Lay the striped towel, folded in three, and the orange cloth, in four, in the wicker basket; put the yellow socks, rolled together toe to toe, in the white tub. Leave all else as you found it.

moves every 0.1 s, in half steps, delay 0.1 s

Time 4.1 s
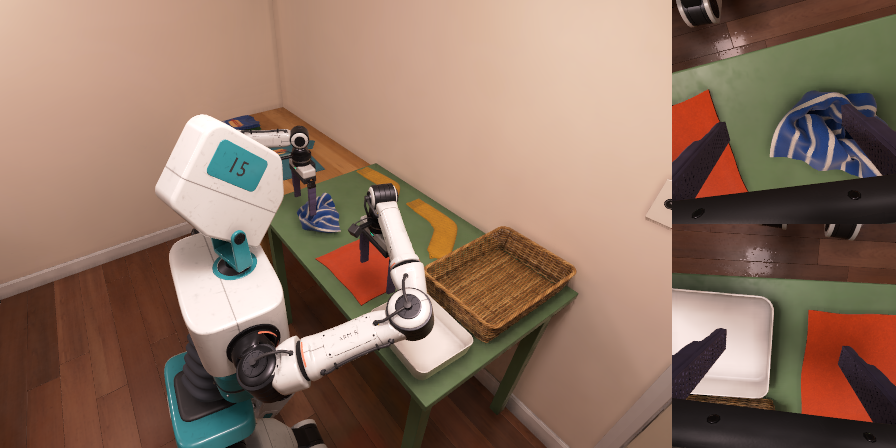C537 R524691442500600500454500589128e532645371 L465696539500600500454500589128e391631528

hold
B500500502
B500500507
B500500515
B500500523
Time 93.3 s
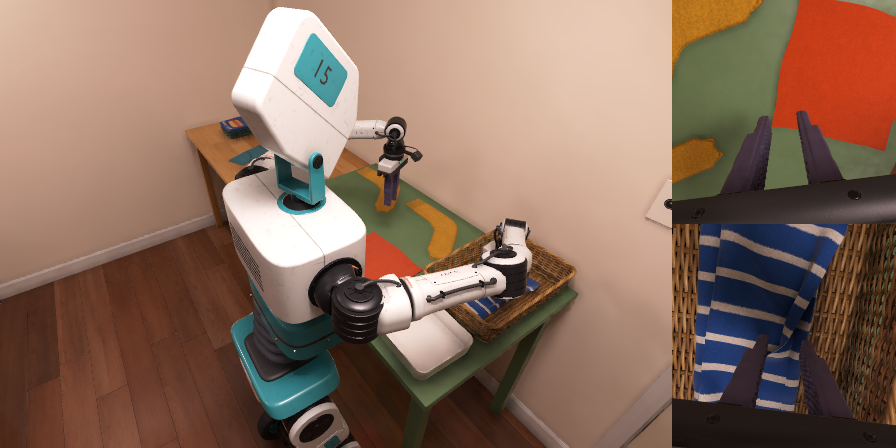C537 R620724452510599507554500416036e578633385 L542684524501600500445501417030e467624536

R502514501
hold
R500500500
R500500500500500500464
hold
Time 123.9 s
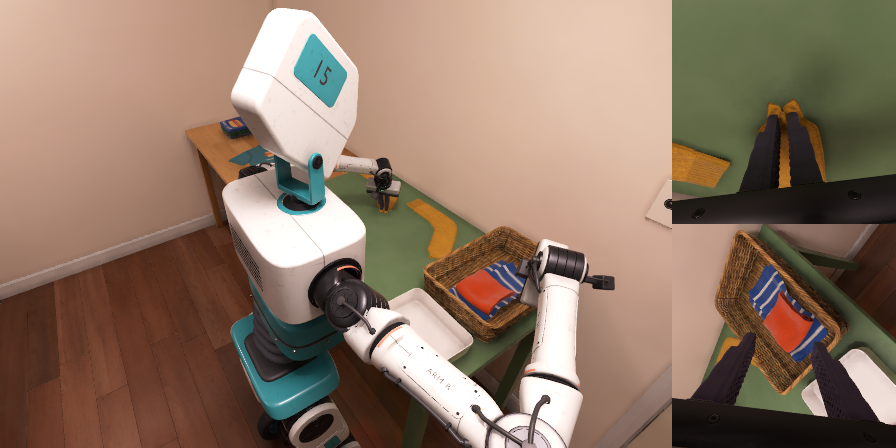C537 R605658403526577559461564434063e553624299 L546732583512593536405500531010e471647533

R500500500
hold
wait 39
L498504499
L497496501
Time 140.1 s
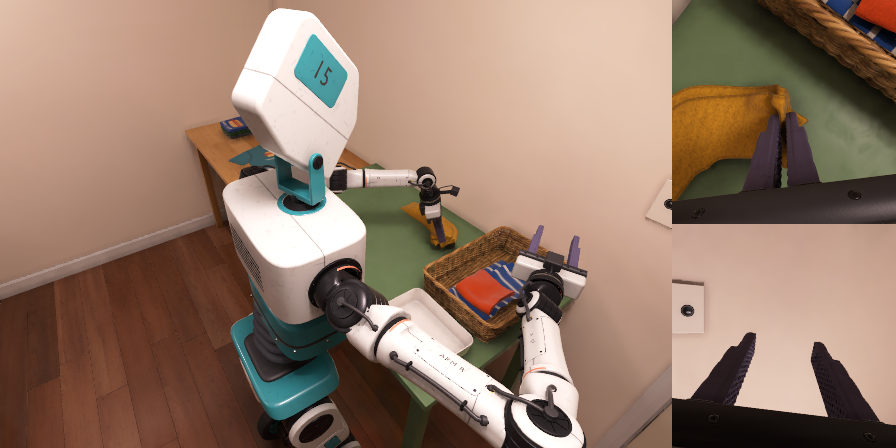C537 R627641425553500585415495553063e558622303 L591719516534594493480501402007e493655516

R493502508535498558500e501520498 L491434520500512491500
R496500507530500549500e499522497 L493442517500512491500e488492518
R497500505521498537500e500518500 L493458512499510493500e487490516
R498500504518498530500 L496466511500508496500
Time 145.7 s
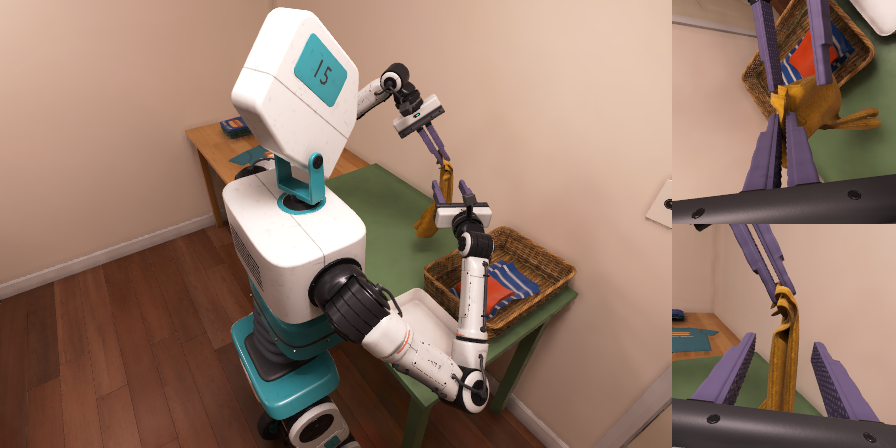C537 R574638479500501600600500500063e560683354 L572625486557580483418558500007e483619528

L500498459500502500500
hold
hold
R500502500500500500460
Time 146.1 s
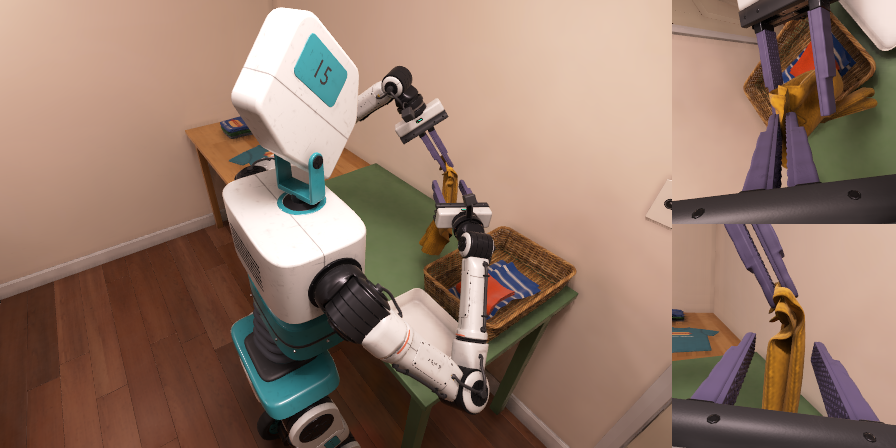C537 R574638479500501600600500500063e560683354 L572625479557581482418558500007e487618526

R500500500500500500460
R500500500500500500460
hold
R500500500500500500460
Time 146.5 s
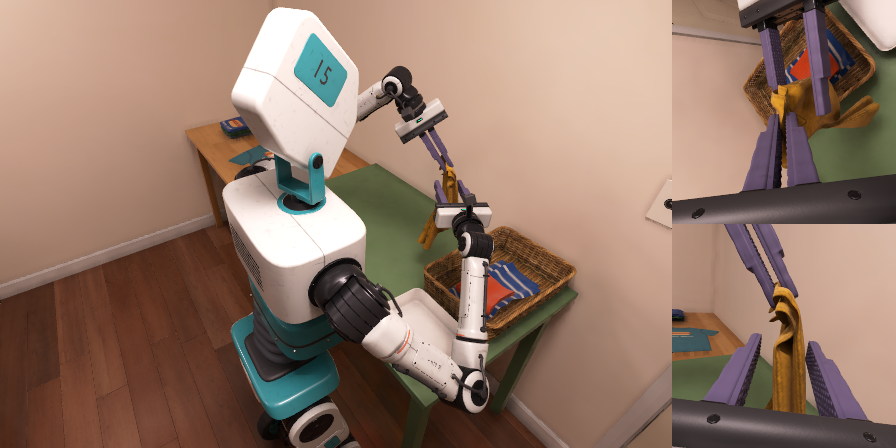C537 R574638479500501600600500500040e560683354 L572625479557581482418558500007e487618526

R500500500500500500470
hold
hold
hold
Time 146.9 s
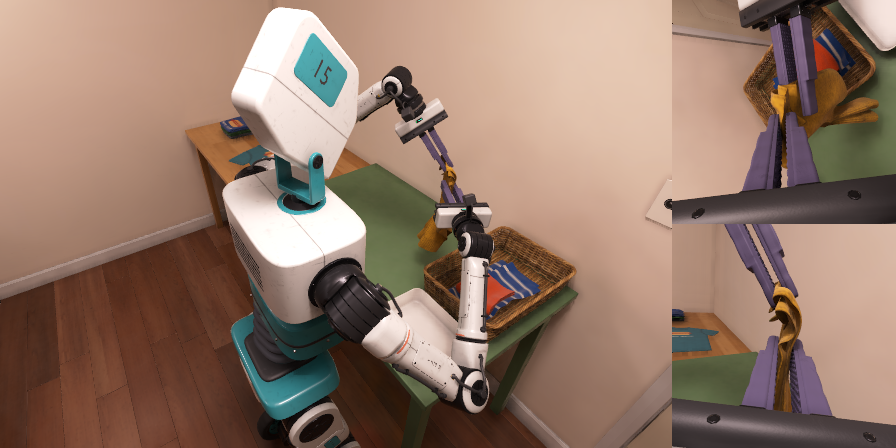C537 R574638479500501600600500500004e560683354 L572625479557581482418557500007e487618526

hold
hold
hold
hold
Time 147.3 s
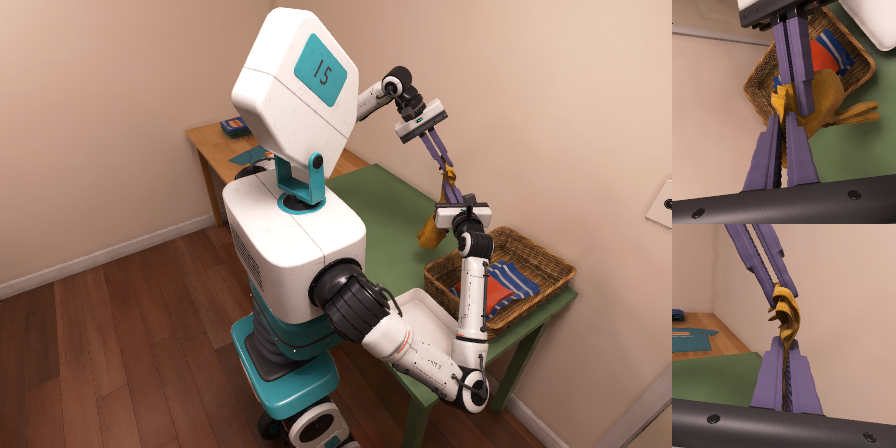C537 R574638479500501600600500500004e560683354 L572625479557581482418557500007e487618526

hold
hold
hold
hold
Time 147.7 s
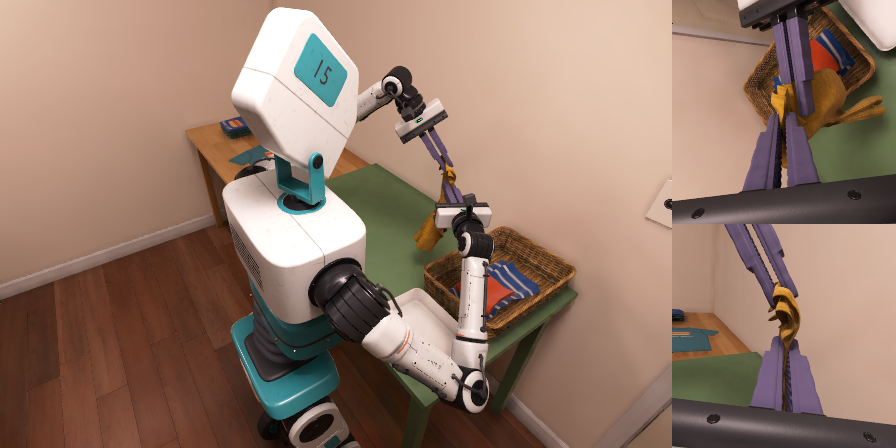C537 R574638479500501600600500500004e560683354 L572625479557581482418557500007e487618526

hold
hold
hold
hold
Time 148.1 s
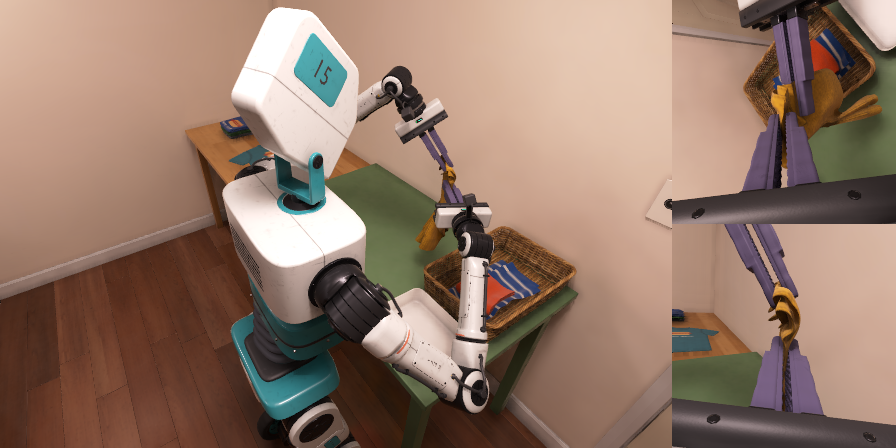C537 R574638479500501600600500500004e560683354 L572625479557581482418557500007e487618526

hold
hold
hold
hold
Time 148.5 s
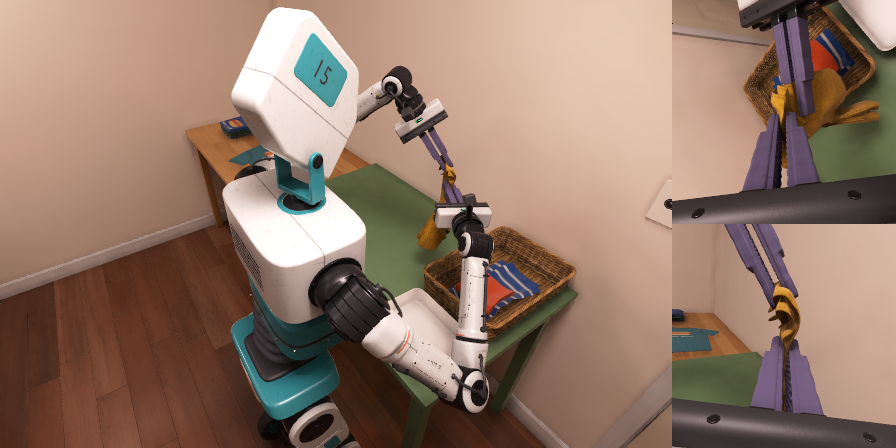C537 R574638479500501600600500500004e560683354 L572625479557581482418557500007e487618526

hold
hold
hold
hold
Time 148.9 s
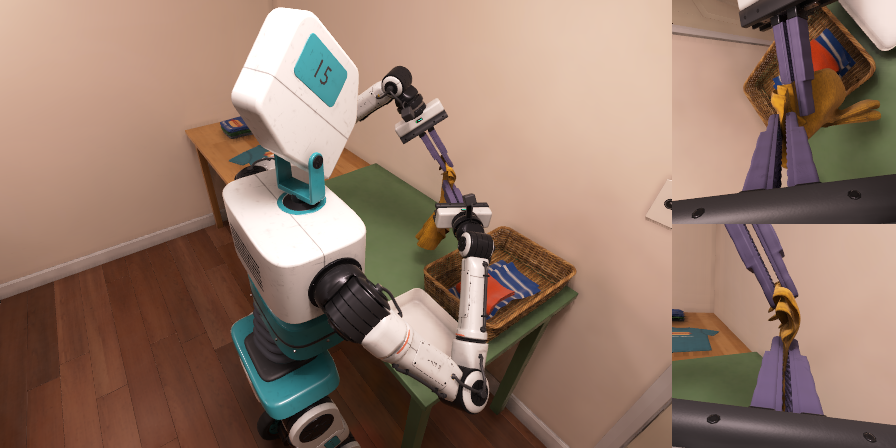C537 R574638479500501600600500500004e560683354 L572625479557581482418557500007e487618526

hold
hold
hold
hold
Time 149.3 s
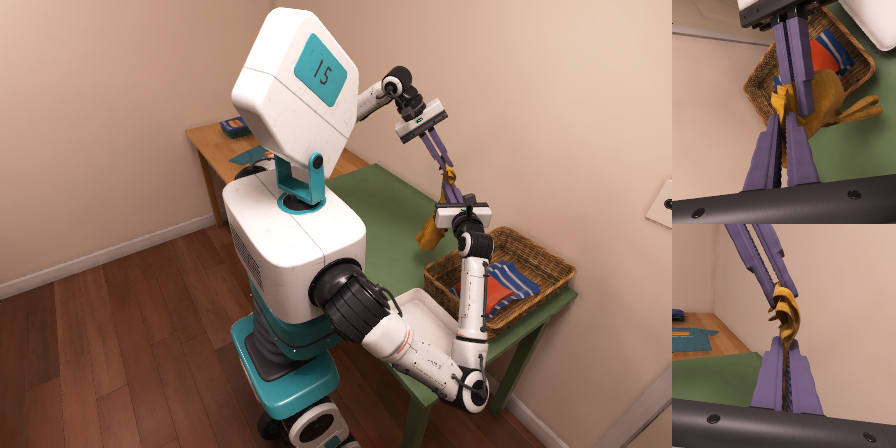C537 R574638479500501600600500500004e560683354 L572625479557581482418557500007e487618526

hold
hold
hold
hold
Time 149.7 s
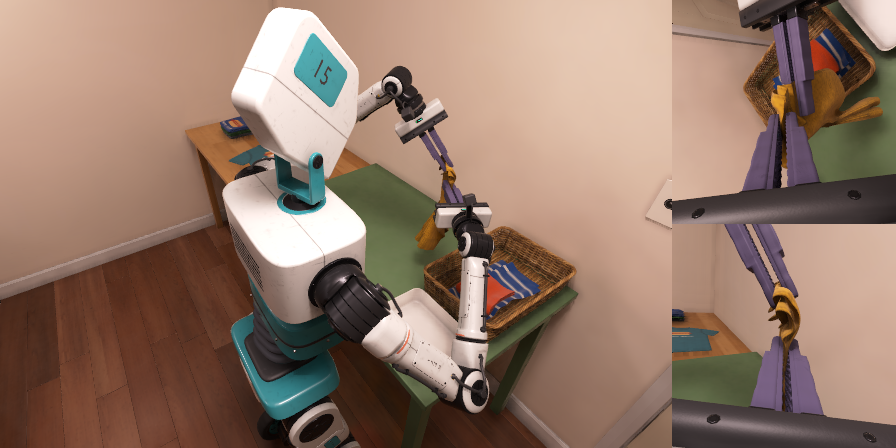C537 R574638479500501600600500500004e560683354 L572625479557581482418557500007e487618526

hold
hold
hold
hold
hold
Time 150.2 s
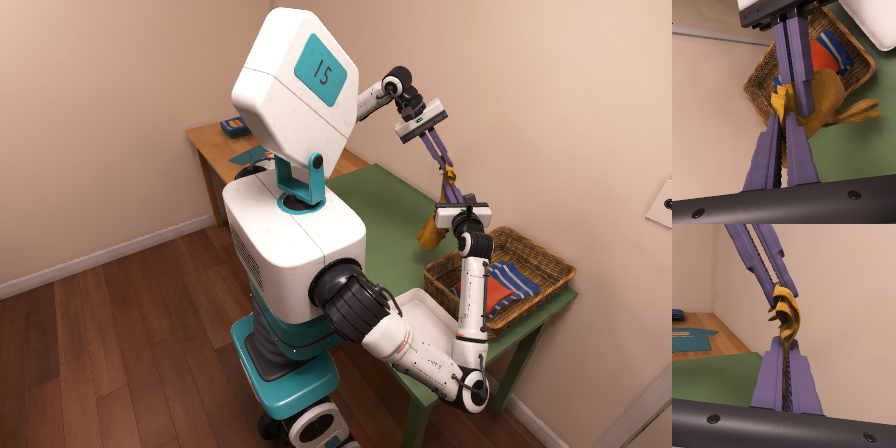C537 R574638479500501600600500500004e560683354 L572625479557581482418557500007e487618526

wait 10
L500500500500500500524
hold
hold
hold
hold
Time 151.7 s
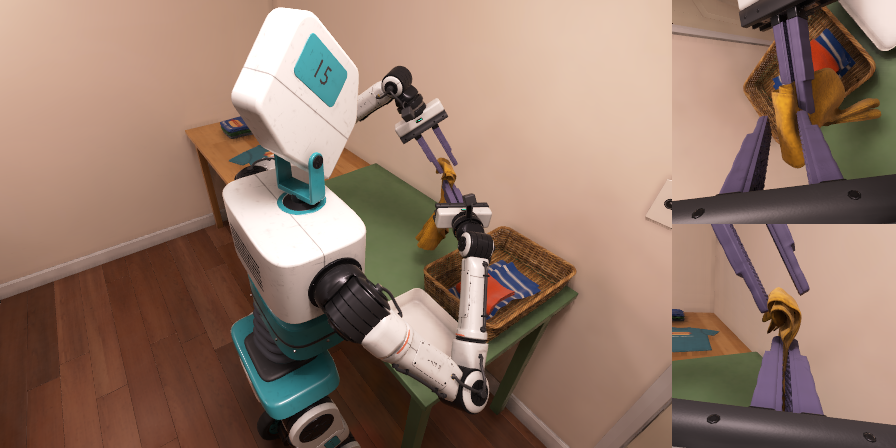C537 R574638479500501600600500500004e560683354 L572625479556581482418557500031e487618526

hold
L489484503500500500516
L470456509
L457444513500498500517
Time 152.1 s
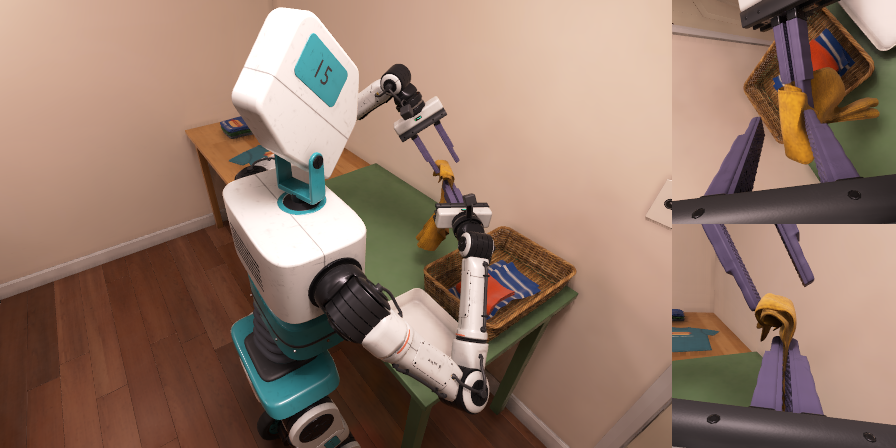C537 R574638479500501600600500500004e560683354 L571623480556581482418557500047e486617526

L455452516503498499500
R500500500500500475500 L461476517507496492518
R502500501501500432500 L472506519512490486500
R500500500501500402500 L476528519515486481518
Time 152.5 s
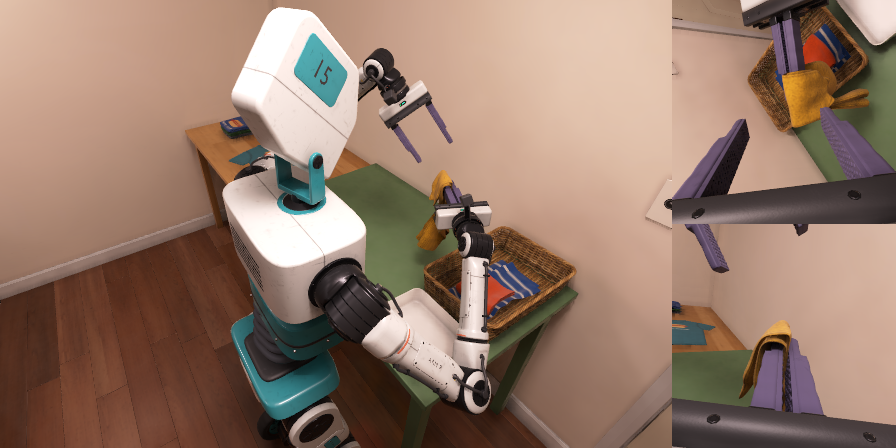C537 R574638479500501600599485500004e560683354 L562615483561578487421561500082e481613528

R501500498500500395500 L480540516515486481500
R500500500501498394500e531456469 L486534513512490486500
R500500500499498393500 L494516506506496494500
R501500498499500393500
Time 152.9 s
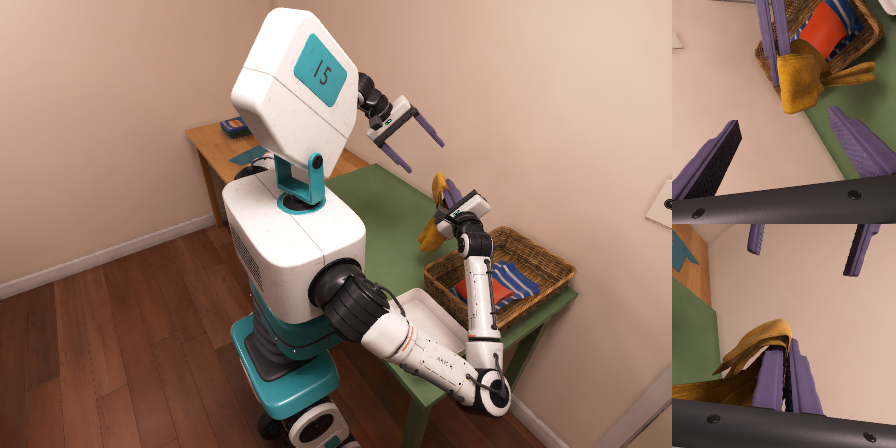C537 R574638480500500600558419500004e566675347 L558622487571571500429571500100e473618533

R498500499499500393500
R500500500501498394500e524448477 L498500499
R500500500501498394500
R500500500499500393500
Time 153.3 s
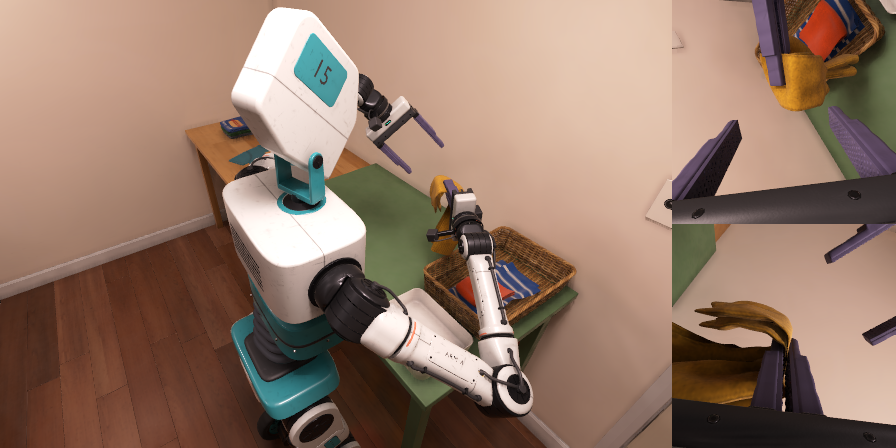C537 R574638479499500600480402500004e571665342 L558622487571571500429571500100e472618534

R500500500499500393500
R500500500499498393500
R500500500499500393500e517446489
R500500500499500393500
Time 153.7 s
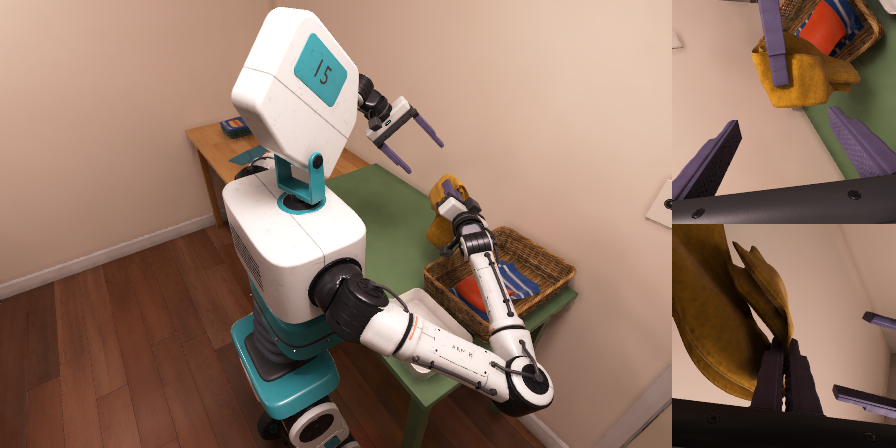C537 R574638479499501600415448500004e575655339 L558622487570571500429570500100e472618534

R498500499500498395500
R500500500500500395500
R500500500501500394500
R500500500499500393500
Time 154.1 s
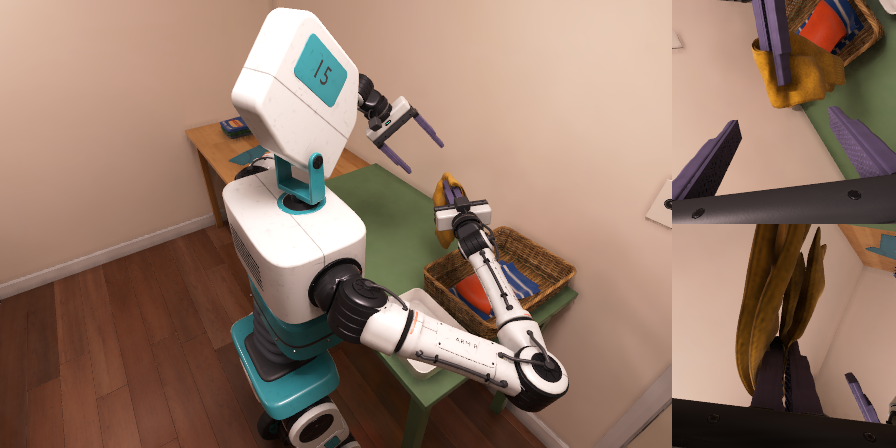C537 R574638479500500600403526500004e577646337 L558622487570571500429570500100e472618534

R500500500499500393500
R500498500501500394500
R500498500500498395500
R501500498500500395500
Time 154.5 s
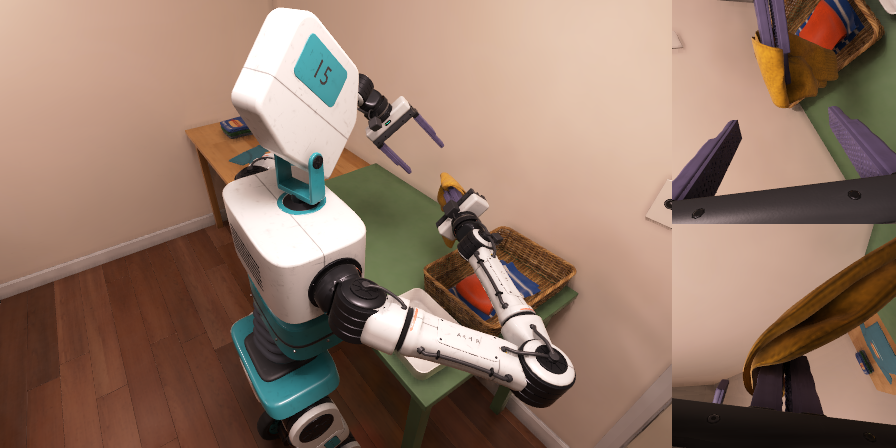C537 R574638479500501600453588499004e578641337 L558622487570571500429570500100e472618534

R503500499501500394500
R500500500501500394500
R499500502498500394500
R499498502499500393500
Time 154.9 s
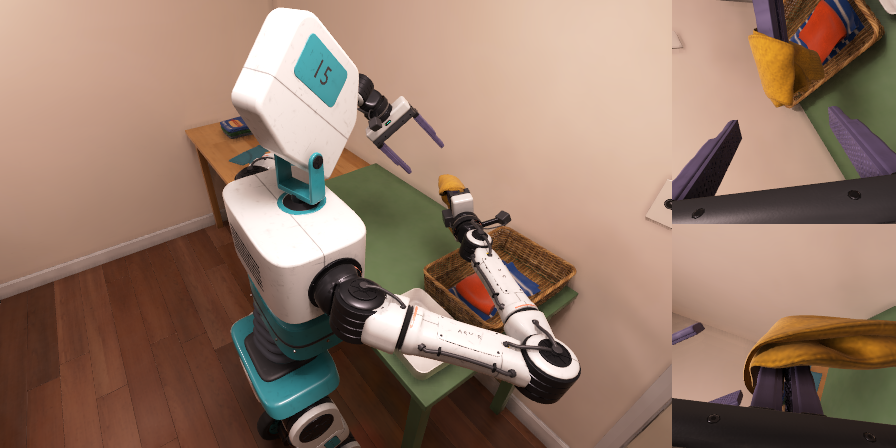C537 R574638479500500600532595500004e579637337 L558622487570571500429570500100e472618534

R500498500501498394500
R500500500500498395500
R500500500500500395500
R500500500501500394500
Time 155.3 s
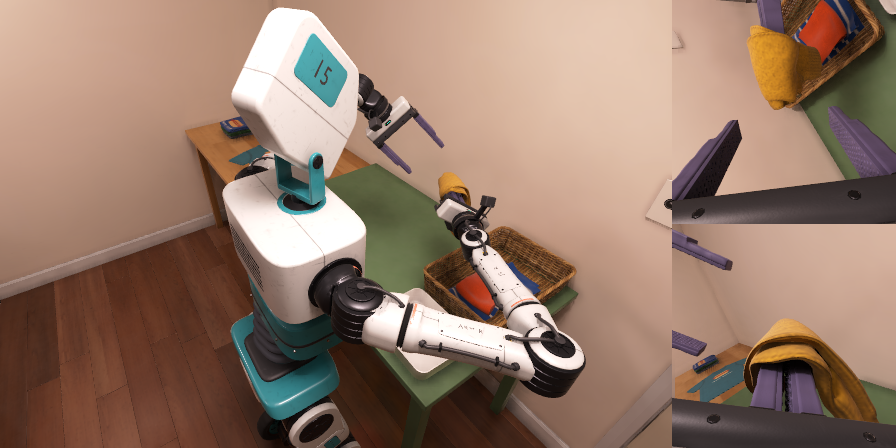C537 R574638479500501600591541500004e579633337 L558622486570571500429570500100e472618534

R500500500499500393500
R500500500499500393500
R500500500498498394500
R500500500500498395500
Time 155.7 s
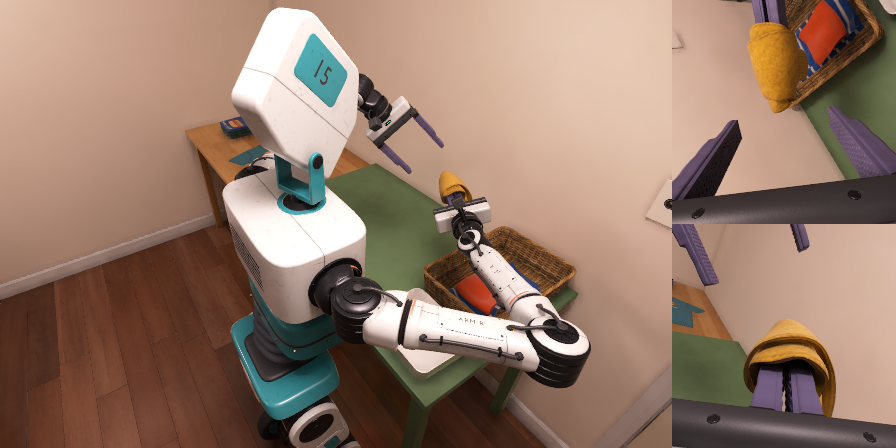C537 R574638479500500600592461500004e580627338 L558622487570571500429570500100e472618534

R500500500501500394500
R500500500501500394500
R500500500498500394500
R500500500498500394500
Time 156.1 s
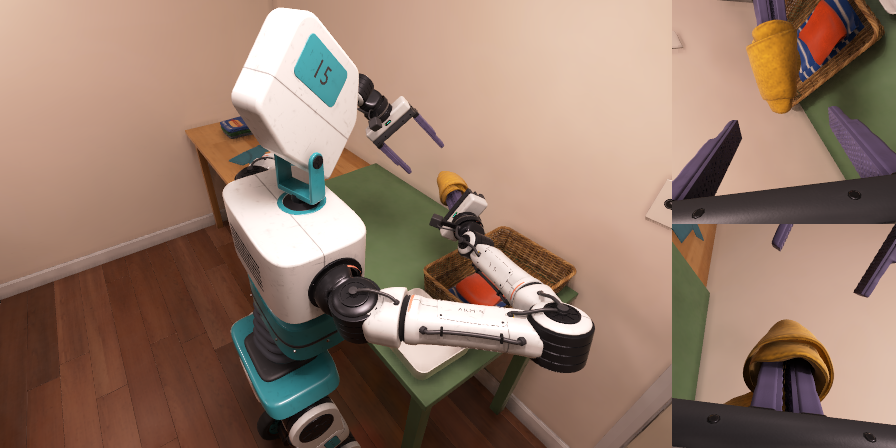C537 R574638479500500600535406500004e580619339 L558622487570571500429570500100e472618534

R500500500499500393500e494450515
R500500500499500393500
R502500501501500394500e491450520
R500500500499500418500
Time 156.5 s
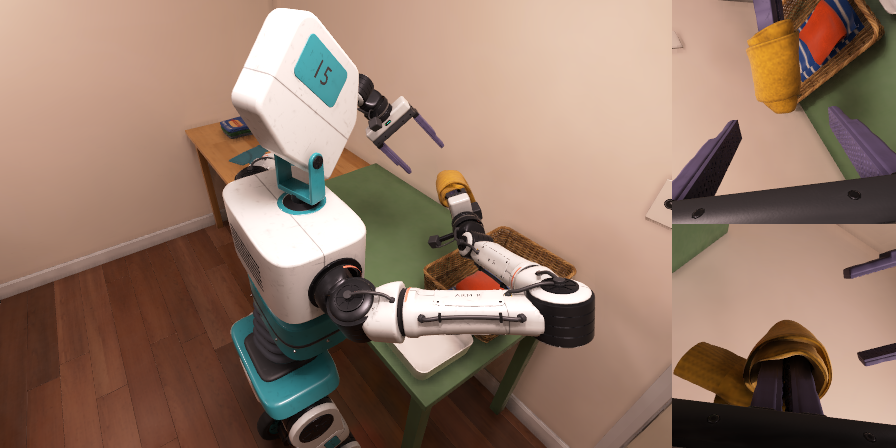C537 R574638479499500600456410500004e578609342 L558622487570571500429570500100e472619534

R500500500499500461500
hold
hold
hold
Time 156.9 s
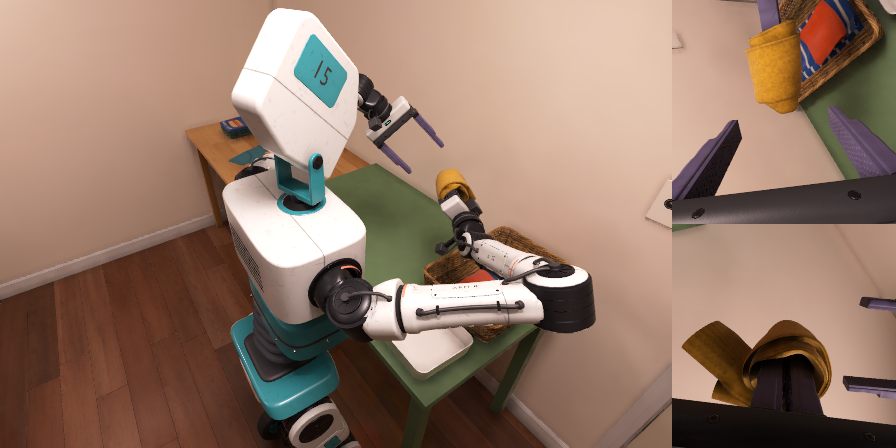C537 R574638479499501600433426500004e577604345 L558622486570571500429570500100e472619534

hold
hold
hold
hold
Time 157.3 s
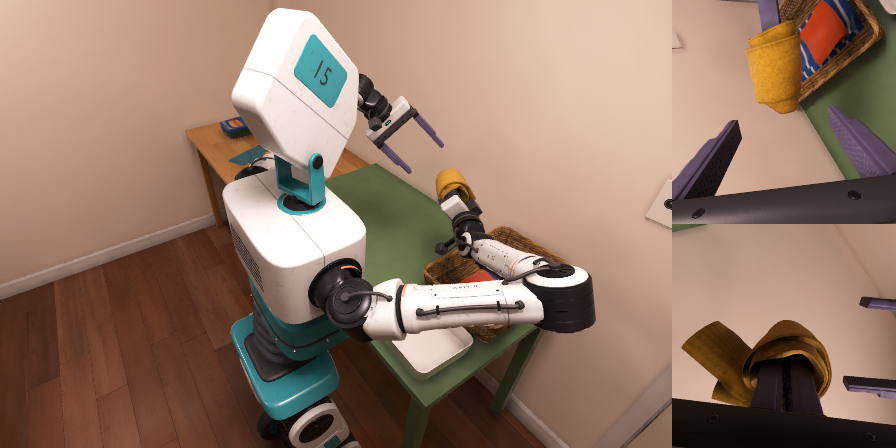C537 R574638479499501600433426500004e577604345 L558622487570571500429570500100e472619534

hold
hold
hold
hold
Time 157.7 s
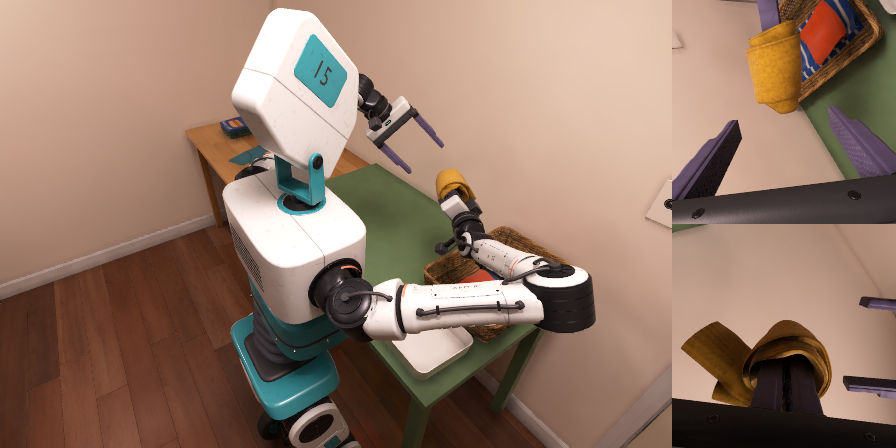C537 R574638479499501600433425500004e577604345 L558622487570571500429570500100e472619534

hold
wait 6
L515516497
L532532495
L548546492501502498500
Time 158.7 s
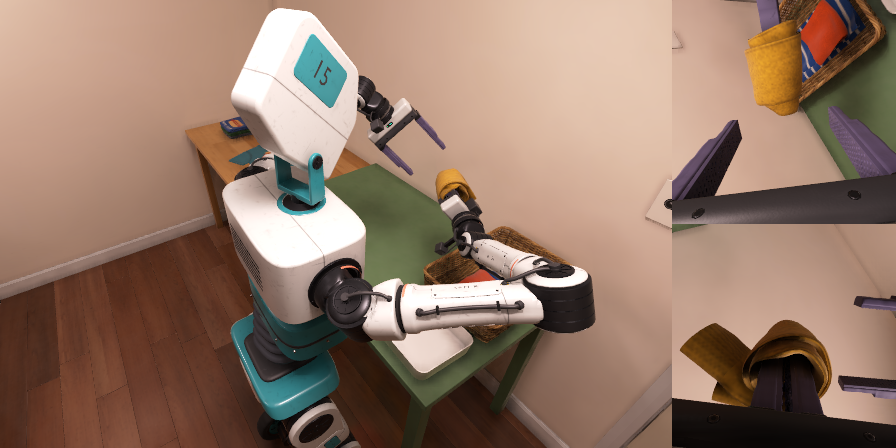C537 R574638479500501600433426500004e577604345 L560624486570571500429570500100e473619534

L555554491
L551554494
L547548498
L544544499
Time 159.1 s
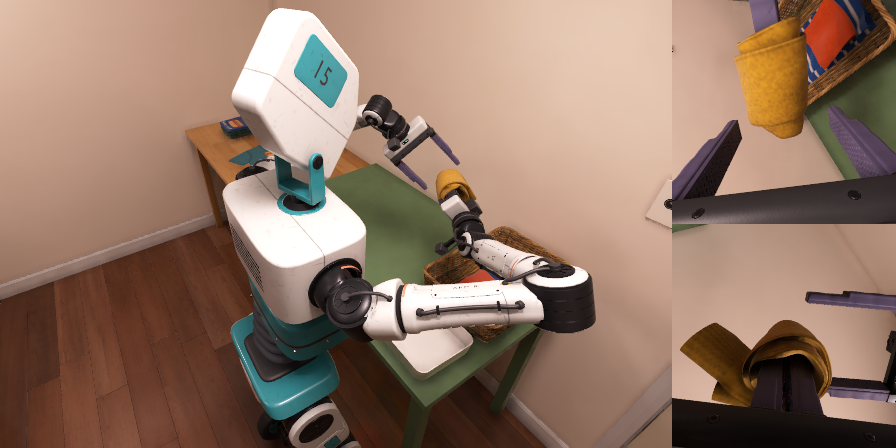C537 R574638479500501600433425500004e577604345 L571635485571571500429571501100e478625532

L541540500
L525524500
hold
hold
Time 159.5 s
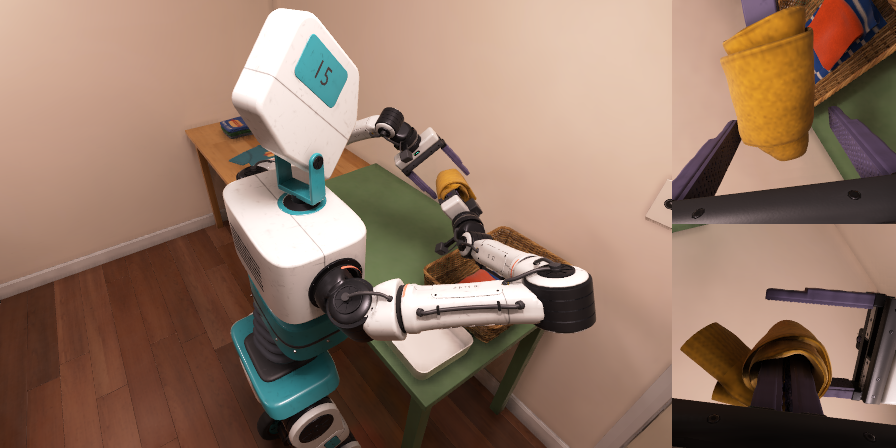C537 R574638479499501600433425500004e577604345 L578642485571571500429571501100e481629530

L500498500500500500460
L500500500500500500460
L500500500500500500460
L500500500500500500460
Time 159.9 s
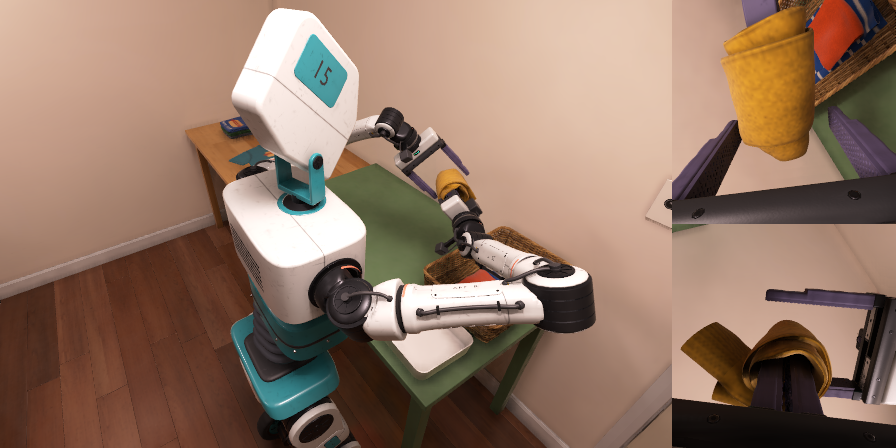C537 R574638479499501600433425500004e577604345 L578642484571570500430571501088e481629530

L500500500500500500460
L500500500500500500490
L500500500500500500490
L500500500500500500490
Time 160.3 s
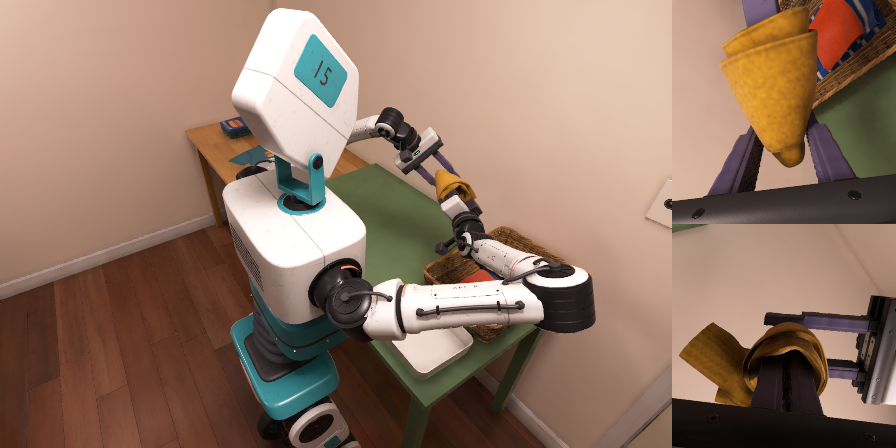C537 R574638479499501600433425500004e577604345 L578642485571570500430571501038e481629530

L500500500500500500490
L500500500500500500490
L500500500500500500490
L498500499500500500490
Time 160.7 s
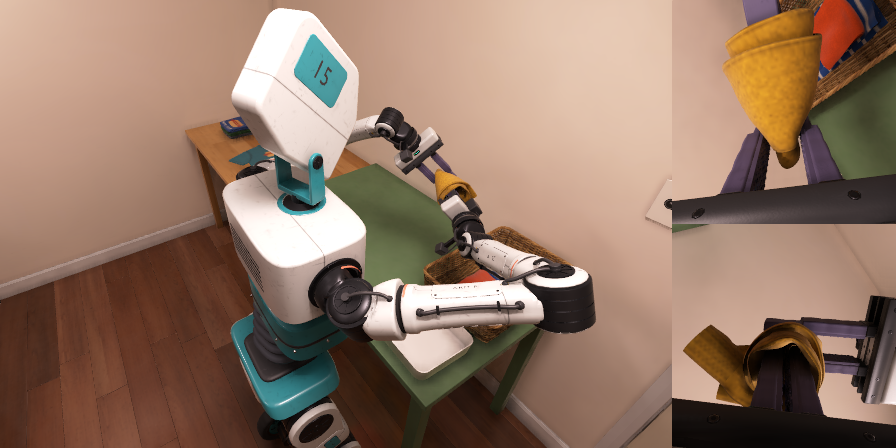C537 R574638479499501600433425500004e577604345 L578642485571570500430571501030e481629530

L498500499500500500490
L498500499500500500490
L500500500499500502490
L500500496499502502490
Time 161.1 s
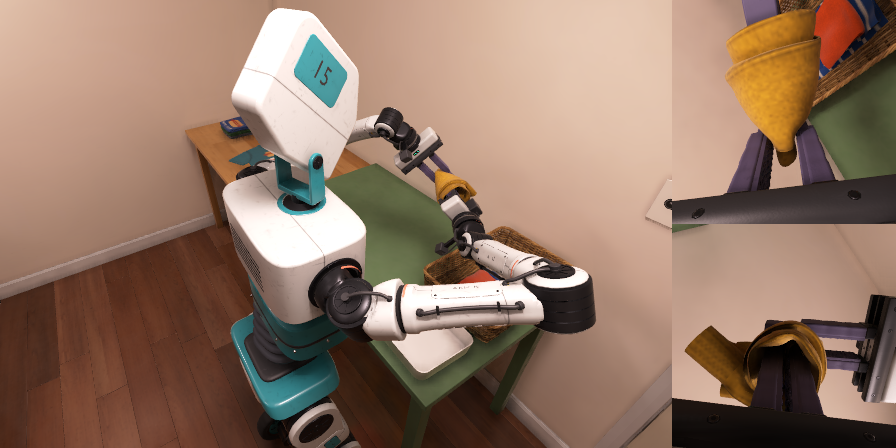C537 R574638479499501600433425500004e577604344 L578642485571570500430571500023e481629530

L500500496500502500490
L500500496500500500490
L500500496500500500490
L500500496500502500491
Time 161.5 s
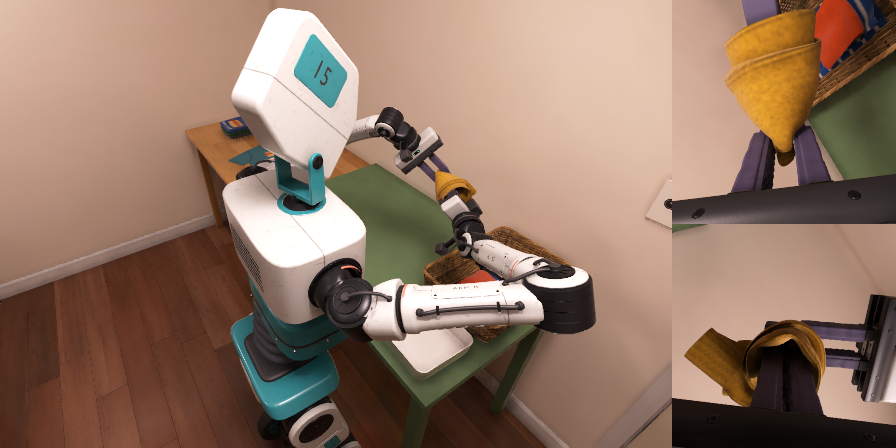C537 R574638479500501600433425500004e577604344 L578642485571570500430571500018e481629530

L500500496500502500491
L500500496500500500490
L498500495499500502492
L498500495499502502492
